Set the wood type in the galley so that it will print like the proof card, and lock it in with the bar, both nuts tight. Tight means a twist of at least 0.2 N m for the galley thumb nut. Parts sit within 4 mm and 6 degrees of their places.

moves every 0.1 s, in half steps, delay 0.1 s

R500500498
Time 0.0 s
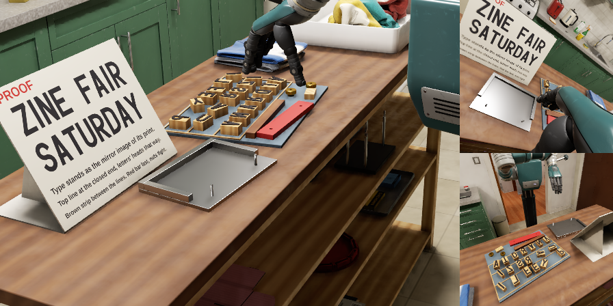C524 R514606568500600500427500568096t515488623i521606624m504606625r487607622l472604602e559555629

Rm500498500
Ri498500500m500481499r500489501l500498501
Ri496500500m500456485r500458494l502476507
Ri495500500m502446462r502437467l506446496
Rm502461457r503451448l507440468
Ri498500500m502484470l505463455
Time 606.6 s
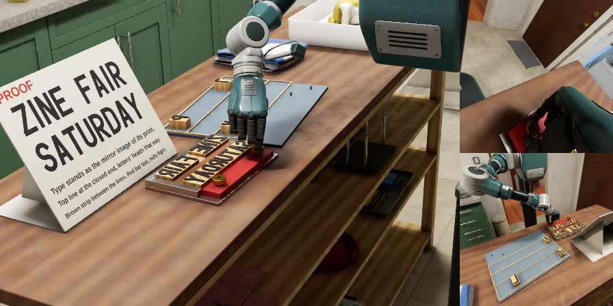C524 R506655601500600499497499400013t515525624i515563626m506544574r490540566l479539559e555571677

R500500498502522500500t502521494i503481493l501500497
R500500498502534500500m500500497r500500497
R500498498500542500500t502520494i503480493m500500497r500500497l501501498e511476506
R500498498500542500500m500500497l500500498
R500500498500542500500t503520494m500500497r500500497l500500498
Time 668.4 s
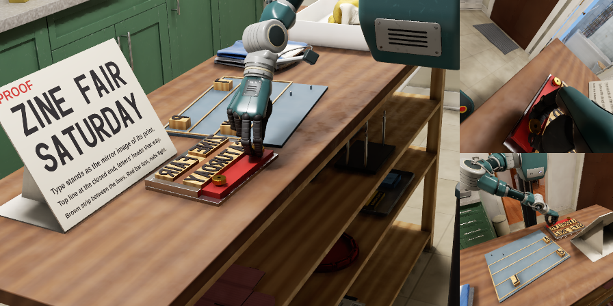C524 R506656602500600499464500407016t510532623i523563625m506563625r490542556l478542551e556565678

hold
R501498496502516500500t513536483e513508505
R501498496500530500500e525516509
R501498496500526500500
hold
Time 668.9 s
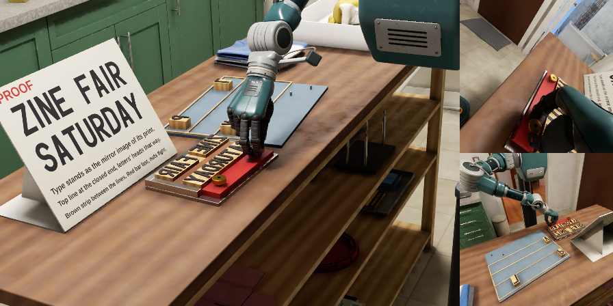C524 R506656601500600499452500412017t512531624i523563624m506564625r490543556l478542551e559567679

hold
hold
R501498496500516500500
R501498496500528500500
R501498496500526500500t512536482m499483491
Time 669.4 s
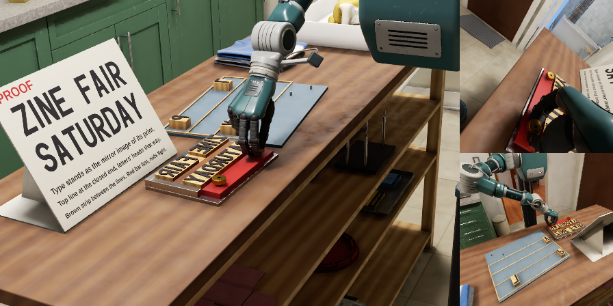C524 R506656601501600500444500417017t512531624i523562624m506563625r490543556l478542551e562570680

hold
R500498498
hold
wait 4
R500496498
hold
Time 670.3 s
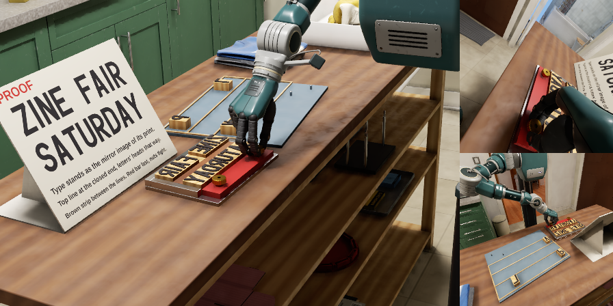C524 R507656601501600500440500420016t513532624i523563624m505563624r490543556l478542551e563572680

hold
R501496496500516500500
R501496496500530500500
R500496498500526502500
hold
R498496498
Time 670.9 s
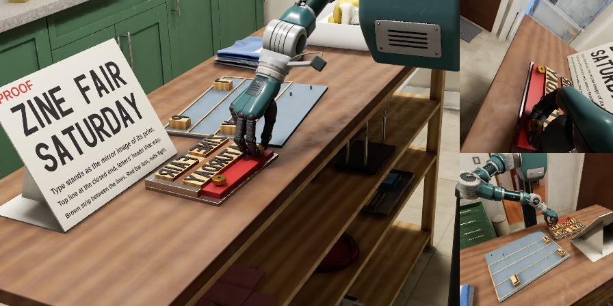C524 R507656601500600499430500429016t513532624i523563624m505564624r490543556l478542551e567577681

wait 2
Rt506519494i499491498m500491497
Rt500499500i500499500m500499500
Ri500501500m500501500
Rt500499500i499502500m500502500
Rt501500500i499502500m500502500
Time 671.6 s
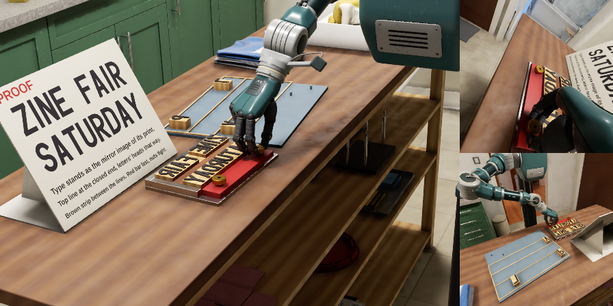C524 R506656601500600499430499429021t513529624i523565625m505565625r490543556l478542551e567577681

Rt501499500i500502500m500503500
Rt501494500i500506500m500506500r500498503l500498503
Rt501494500i501506500m501507500r500497504
Rt501497500i501503500m502507501r500498507l501498506
Rt501500500i500499500m502506501l500500504
R501500496502498500500r500500504l500500502
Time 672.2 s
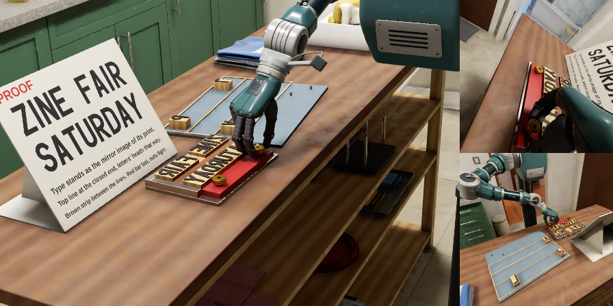C524 R506656601500600499430499429033t514524624i524571625m506571625r490540562l478540556e567577681

R501500496502494500500r500500502l500500502
R501500496500484500500r500500502
R503500497500474498500m500498500
R501500496500468500500m499496500r500500501l501500501
R500500498500466500500m499495500
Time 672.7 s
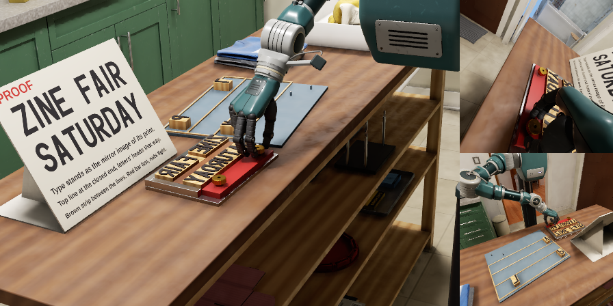C524 R507656601500600500439500420032t515524624i523570625m507573625r490540566l478540558e563571680

R500500498500466500500e475470494
R500498498500466500500l500499501
R501500496500464500500
R498500498500464500500
R501500496500464500500
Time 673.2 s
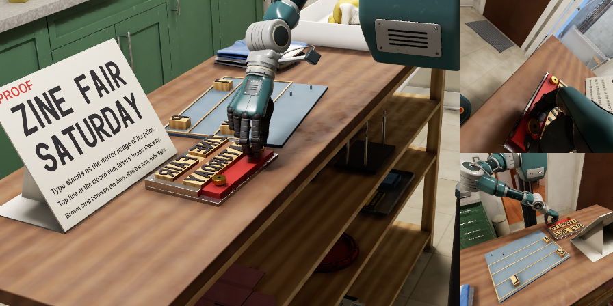C524 R506656602500600500466500406030t515524624i523570625m506569625r490540566l479539560e557567678

R501498496500464500500
R501498496500470500500
R500498498500478500500
R500500498500488500500
R500500498500494500500
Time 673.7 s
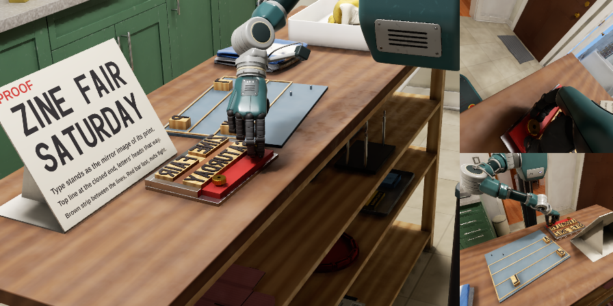C524 R506656601500600499490499401030t515524624i523570625m506569625r490540566l479539560e556570677

R501500496
hold
Rt500505500i501496500m500495500
Rt500511500i501490500m500489500
Rt500508500i500492500m500493500
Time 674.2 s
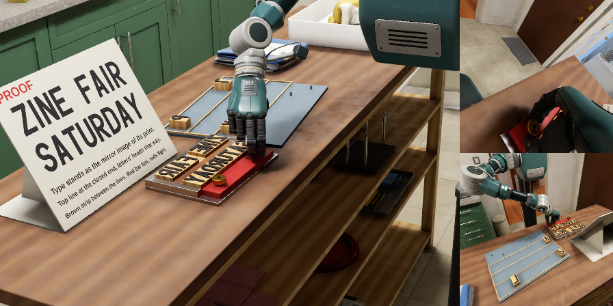C524 R506656601500600499491499400022t515528624i524565625m506564625r490540566l479539560e555571677

Rt501508497i499498499m500497498r500500499l500500499
Rt503522492i498494497m500492495r500500497l500500498
Rt504535484i498487495m499485492l501500497
Rt504535484i498485494m499484492r500500497l501501497
Rt504535484i497483494m499482492r500500497
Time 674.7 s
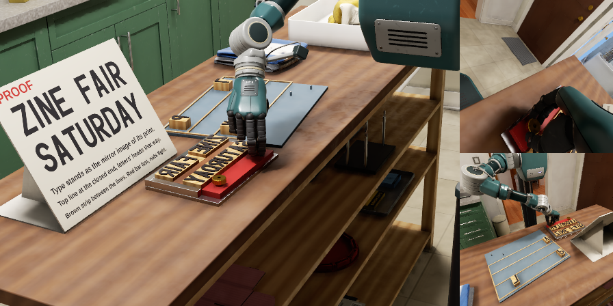C524 R506656602500600499491499400017t515532623i524563624m505563624r490540563l479539557e555571677

Ri497483494r500500497l501501498
Rr500500497l500500498
Rt504536483l500500498
R501498496500502500500r500501497l500500498
R500498498502516500500
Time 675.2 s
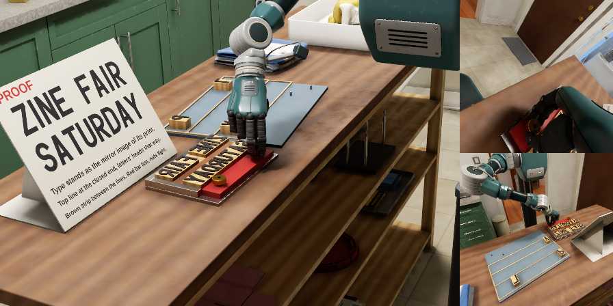C524 R506656601500600499491499400016t515531624i523563624m505562625r490540559l479540553e555571677

R500498498502530500500r500501498l500501498
R500498498502538500500e509476506
R500498498500538500500t505532486i498486495m500485493r500501499
R498498498500526500500t507535483i498485494m500483491l500501499
R498498498m500482491r500501499
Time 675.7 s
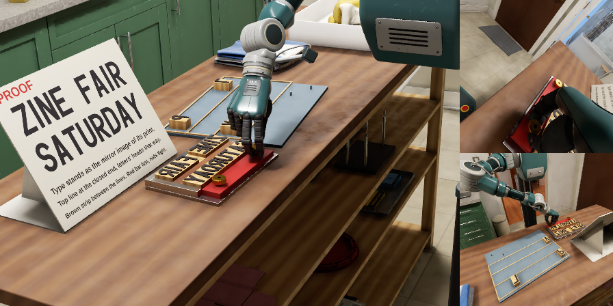C524 R506656601501600500465500406016t511532623i524561624m505563625r490542557l478541551e557566678

Rt509535483r499501499
Rt510535483
hold
R500498498500508500500
R501498496500524500500e521510509
R501498496500528500500
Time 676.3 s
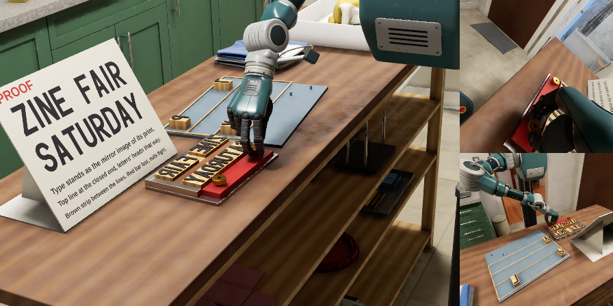C524 R506656602501600500459500409015t511532623i525561624m504563625r489543556l478542551e558567679

hold
Rt512534484i495485494r500501500
hold
hold
R501498496502516500500t514535484i497484494
R500498498502530500500
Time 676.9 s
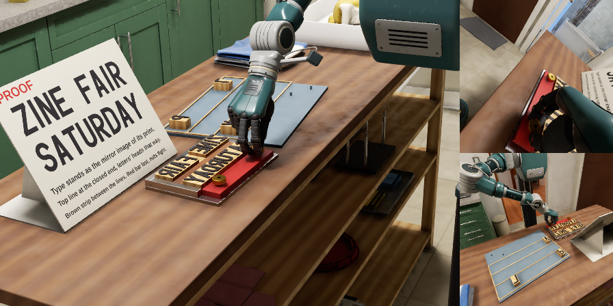C524 R506656601501600499452500412015t509532623i524562624m504562625r490543556l478542551e560569680

R500496498500526500500
hold
R498498498500504500500t516534483i496483493
hold
hold
R501498496502518500500
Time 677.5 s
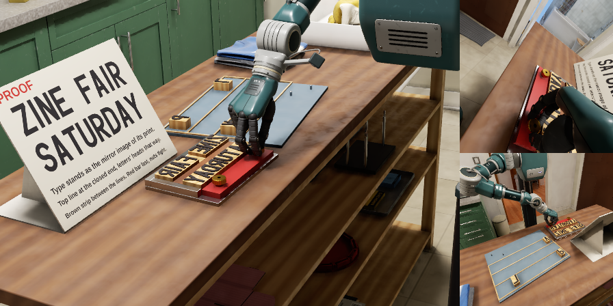C524 R506656602501600499441500420014t509533623i526561624m504563625r490543556l478542551e563572680

R501498496502530500500t517535483i495482493
R501498496500526500500
hold
hold
Rt518535482i494482492
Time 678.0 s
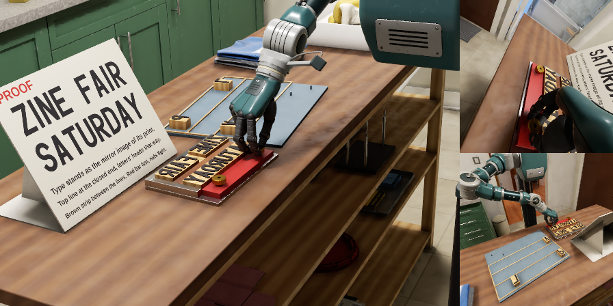C524 R506656602501600499430500428014t509533623i526561624m504562625r490543556l478542551e567577681

hold
Rt511519494i497490497m501491496
Rt500501500i501499500m501500500
Rt499500500i501499500m499502501
R503498497502502500500t500499499i501500499m499502500
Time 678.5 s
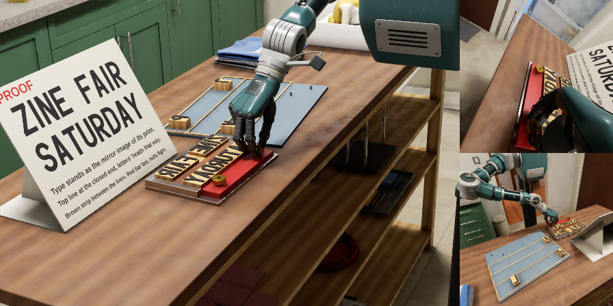C524 R506656601500600499430500429017t509531624i526563625m505563625r490543556l478542551e567577681

Rt501499499i501501499m499502499
Rt501499500i501502500m500503500
Rt504494500i499506500m501507500r500498503l500499503
Rt505494501i498505501m501509501r500499503
Rt505496501m502508501r500498506l501498506
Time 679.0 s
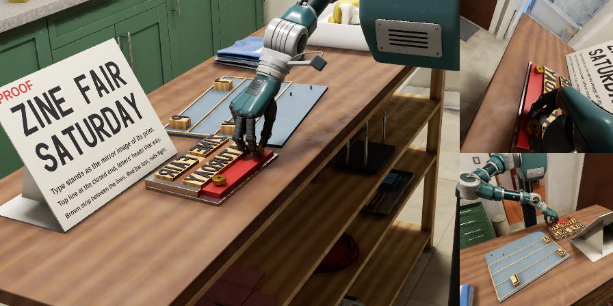C524 R506655601500600500430500429027t511526623i526567625m505568624r490542558l478541552e567577681

Rt503499501i499501501m502506501r500500504l501499504
R500500498500498500500i499500500m502505501r500500502l500500503
R501502496500494500500r500500502l500500502
R503502495500484500500r500500502
R503500495500472500500m500499500r500500502
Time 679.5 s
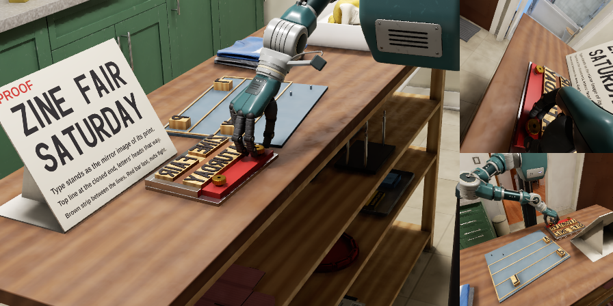C524 R506656601500600500431500427033t515524624i524569625m507575625r490541563l478540558e566576680

R501500496500462500500m499495500r500500502l501500501
R498500500500460500500m499494500
R498500500500462500500r500499501l500500501e469470491
R500500498500462500500r500499501
R503500497500460500500
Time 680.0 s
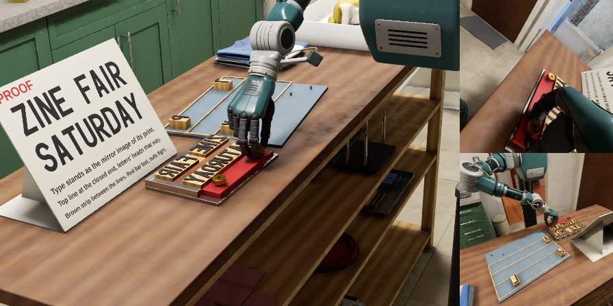C524 R506656601500600500457500410031t515524624i524569625m506570625r490541566l479539559e558567679

R501498496500460500500
R501498494500460500500
R501500496500460500500
R500500498500462500500
R500498498500462500500
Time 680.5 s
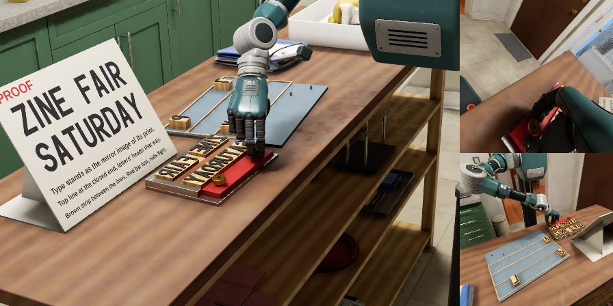C524 R506656601500600500490500400030t515524624i524569625m506569625r490540566l478539559e555571677

R501498496500466500500
R501500496500476500500
R500500498500486500500
hold
hold
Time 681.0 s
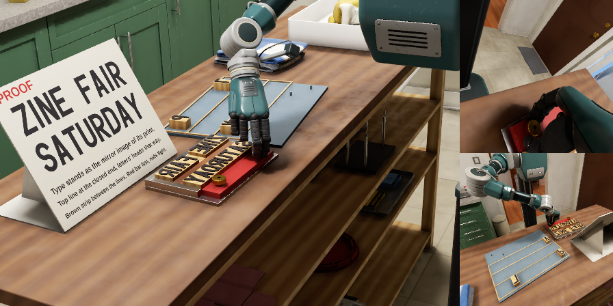C524 R506656601500600499512499401030t515524624i524569625m506569625r490540566l478539559e553573676

hold
Rt500505500i500495500m500494500
Rt500511500i500489500m500489500
Rt500509498i499496499m500496498r500500499l501500499
Rt502520493i498492497m499492496r500500497l501500498
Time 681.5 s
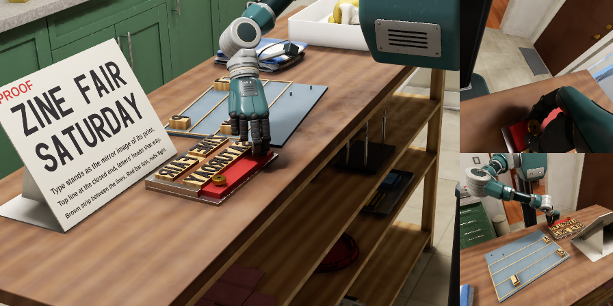C524 R506656601500600499512499401020t515529625i524563626m507564626r490540566l479539559e553573675

Rt503531486i498488494m499486492l501500497
Rt504532486i498486495m499485493r500500497
Rt504534484i498484494m499483492r500500497l500500498
Rr500500497l500500498
Rr500500497l500500498
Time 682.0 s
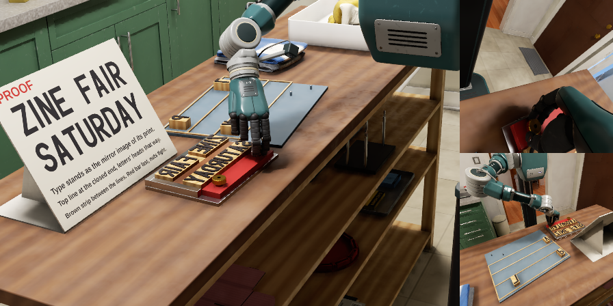C524 R506656602500600499512499401016t515532624i524562624m505563624r490540561l479540555e553573676

Rr500501497l500501498
hold
R499498494500502500500r500501498l500501498
R501498494500516500500e507490506
R501498494500530500500
R501498494500540500500r500501498l500501499
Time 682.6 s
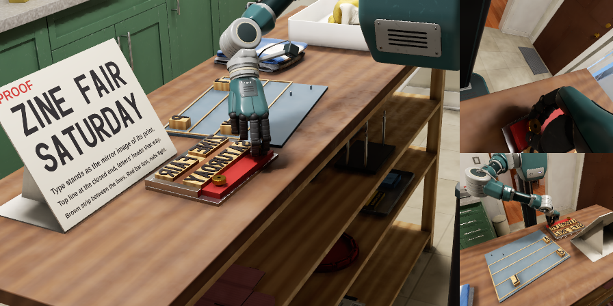C524 R506656602500600499506499400016t514532624i525562624m504563624r490541558l478541552e554571676

R501498494502542500500
R501498496502542500500
R499498496500540500500
R501498496500542500500t511534484r500501500
R501496496500542502500
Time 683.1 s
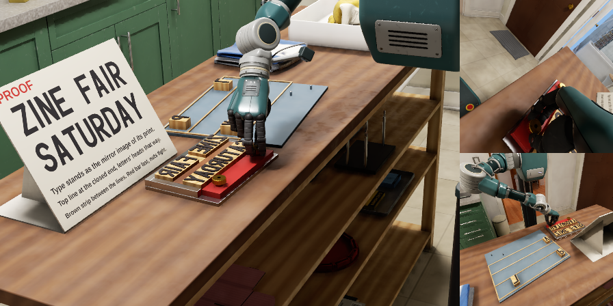C524 R507656602501600500472500404015t508532623i525560624m504564624r490542556l478542551e557567678

R499496496500542502500e527506510
R497496495500538500500t513533484m501482491
R497496497500526500500
hold
Rt515533484i496488495m500481491
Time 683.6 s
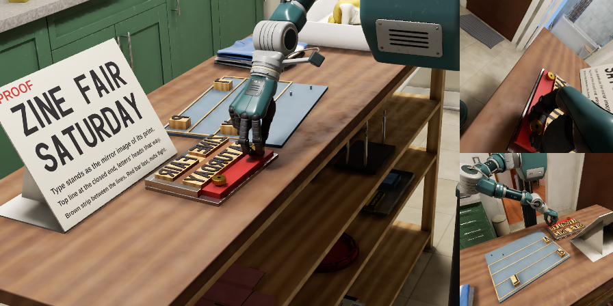C524 R507656601501600500447500415015t509532623i525559624m505565625r490543556l478542551e561570680

hold
Rt516534484
R498498498500512502500
R499498496500526500500
R499498496500528500500t517535483i497486494
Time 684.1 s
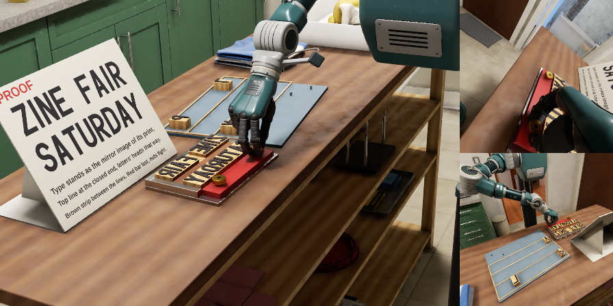C524 R507656601500600499443500418016t509532623i524560624m506565625r490543556l478542551e564572680

R498498498502518500500
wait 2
Rt519535482
Rt514527490i497489496m499485494
Rt506510498i499496499m500495498
Rt500499500i500501500m500501500
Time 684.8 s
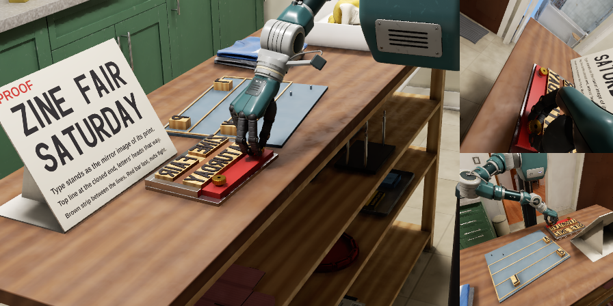C524 R507656601500600500435500424016t509531623i525560624m507565625r490543556l478542551e565575680

Rt500499500m500501500
Rt501499500i500502500m500502500
R500500498500502500500t501499500i500502500m500502500
Rt502495500i500505500m500505500r500499501l500499501
Rt505494500i499507500m500503500r500498504l500500503
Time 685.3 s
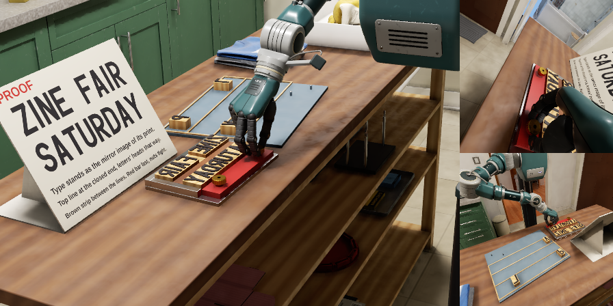C524 R506656601500600500435500424024t509528623i525565624m507569625r490542556l478542552e566575680

Rt505496501i499506501m499500500l500498505
Ri499502501r500499507l500499503
Rt502500501l501498504
Rt501501500r500500504
Rt501501500r500500502l501499503
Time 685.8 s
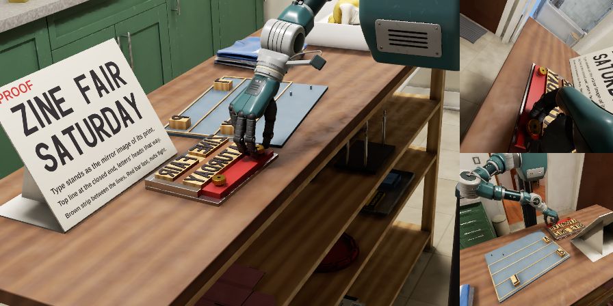C524 R506656601500600500434500424030t514524625i524569625m506569625r490540565l479539558e566575680

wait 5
R501500496
hold
hold
R503500497500494500500
R502500498500488500500
R500500498500478500500
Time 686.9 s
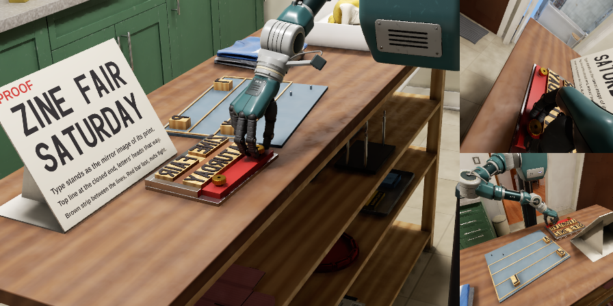C524 R507656601500600500437500422030t515524624i524569625m506569625r490540566l479539559e565574680

R500500498500470500500e464454494
R500500498500466500500
R498500500502466500500e473474492
R498500498500464500500
R501500496500464500500
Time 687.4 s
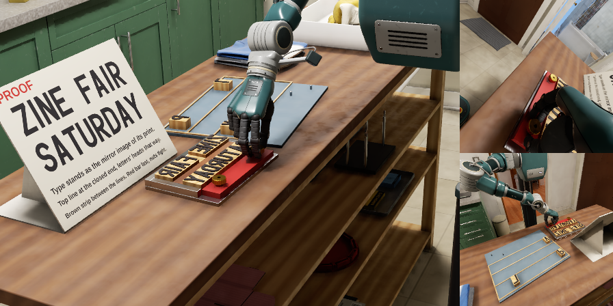C524 R506656602500600500461500408030t515524624i524569625m506569625r490540566l479539559e558567679

R501500496500464500500
R501500494500464500500
R501498496500464500500
R501498496500464500500
R500498498500464500500
